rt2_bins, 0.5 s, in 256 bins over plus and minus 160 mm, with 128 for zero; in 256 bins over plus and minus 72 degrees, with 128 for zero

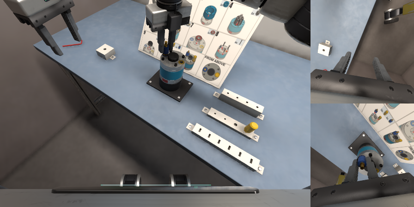R 505 -34 160, 0 1 -100, 40 -92 -1, 22. L 450 239 212, 0 0 -100, -90 44 0, 59. Base. Head 0 57. Camera 110 0 439, 54 0 -84, 0 -100 0

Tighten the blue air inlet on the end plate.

0 128 128 128 128 129 52 215 128 128 128 128 128 128 117 128 128 128 128 128
